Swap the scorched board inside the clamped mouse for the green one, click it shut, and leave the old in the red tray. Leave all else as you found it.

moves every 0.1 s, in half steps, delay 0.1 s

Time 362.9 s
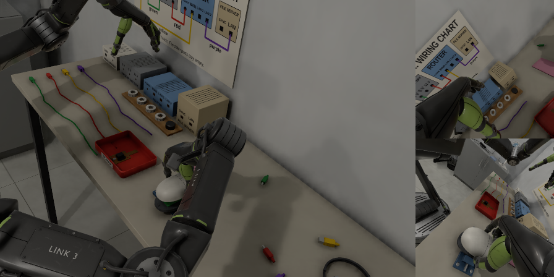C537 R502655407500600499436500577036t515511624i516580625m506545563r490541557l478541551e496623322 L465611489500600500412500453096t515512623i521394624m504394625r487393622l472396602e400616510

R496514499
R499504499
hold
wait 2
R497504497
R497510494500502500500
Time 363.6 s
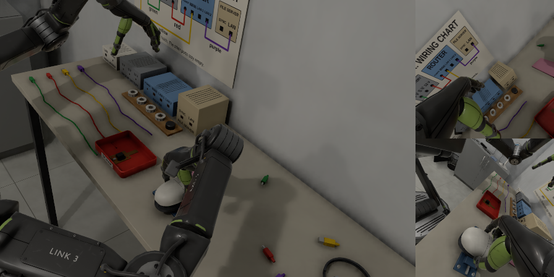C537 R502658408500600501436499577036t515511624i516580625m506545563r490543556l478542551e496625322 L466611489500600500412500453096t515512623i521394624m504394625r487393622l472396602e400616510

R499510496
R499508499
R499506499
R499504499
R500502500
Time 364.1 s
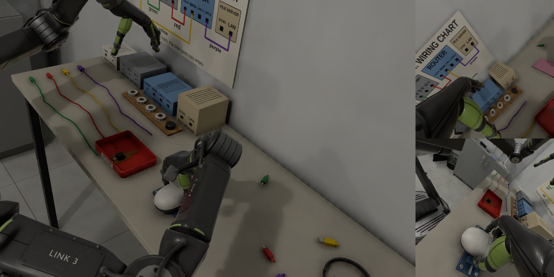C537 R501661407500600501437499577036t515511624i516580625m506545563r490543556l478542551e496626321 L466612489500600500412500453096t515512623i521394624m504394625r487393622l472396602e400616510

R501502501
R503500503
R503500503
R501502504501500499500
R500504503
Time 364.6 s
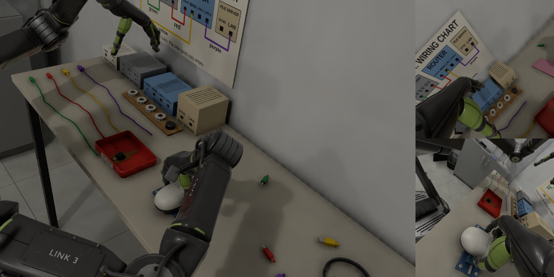C537 R502661407500600500436499577036t516511624i516580625m506545563r490543556l478542551e496626322 L465611489500600500412500453096t515512623i521394624m504394625r487393622l472396602e400616510

R500506500
R500510500
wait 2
R500504500t499511499i499491499
R500500500t500504500i500497500
R500494500t500499500i500501500
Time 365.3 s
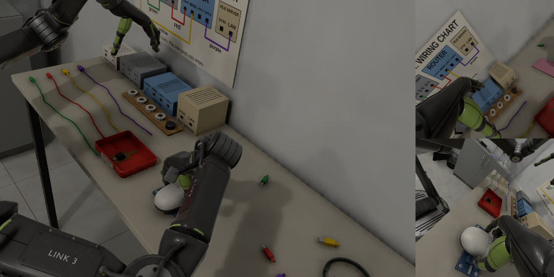C537 R502662408500600501436499577037t517511624i516580625m506545563r490543556l478542551e496626322 L465611489500600500412500453096t515512623i521394624m504394625r487393622l472396602e400616510

R497484500t500497500i500503500
R496464499t500495500i500504500
R496444496t499494500i500507500m500499505r500498504l500498504
R490430490t499497500i500505500m500500506r500499504l500499503
R482420484t499500500i499503500m500500506r500498507l501498506
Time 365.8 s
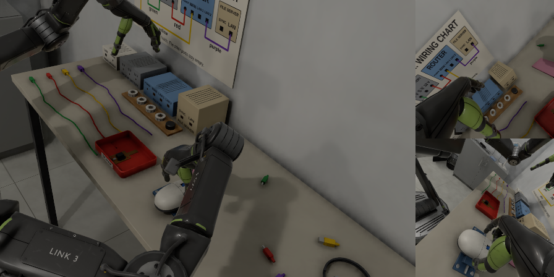C537 R502655407500600501436499577044t516506624i516585625m506545564r490543556l478542551e496623322 L466612489500600500412500453096t515512623i521394624m504394625r487393622l472396602e400616510

R480422483m500500506r500500504
R482428487m500499505r500500504l500500503
R485440490m500499504r500500502l500500502
R486452491r500500502l500500502
R490466493m500500501l501499502
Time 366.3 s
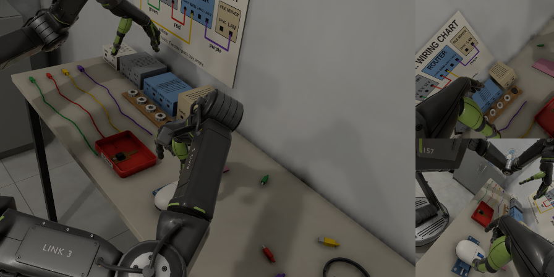C537 R498637404500600501436499577045t516506624i515588625m506544573r490541563l478540557e496615321 L465611489500600500412500453096t515512623i521394624m504394625r487393622l472396602e400616510

R493478496r500499501
Rr500499501
R499496499
R499498499r500500501
hold
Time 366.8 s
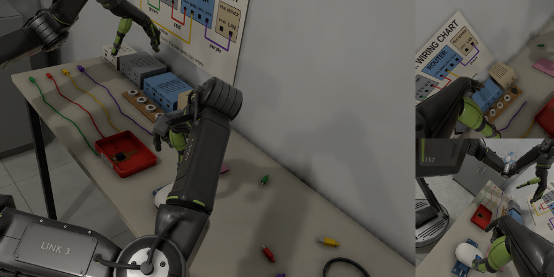C537 R496631403500600501436499577045t516506624i515588625m506544574r490540565l479539559e496613321 L466611489500600500412500453096t515512623i521394624m504394625r487393622l472396602e400616510

hold
hold
hold
hold
hold
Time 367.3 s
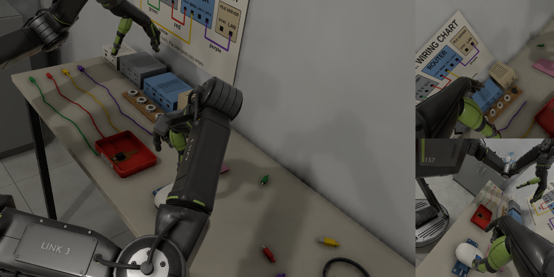C537 R496631403500600501436499577045t516506624i515588625m506544574r490540566l479539559e496613321 L466611489500600500412500453096t515512623i521394624m504394625r487393622l472396602e400616510

hold
hold
hold
hold
hold
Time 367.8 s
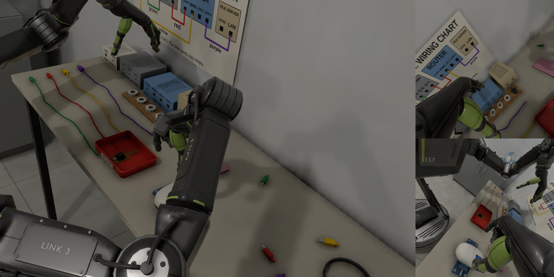C537 R496631403500600501436499577045t516506624i515588625m506544574r490540566l479539559e496613321 L466611489500600500412500453096t515512623i521394624m504394625r487393622l472396602e400616510

done
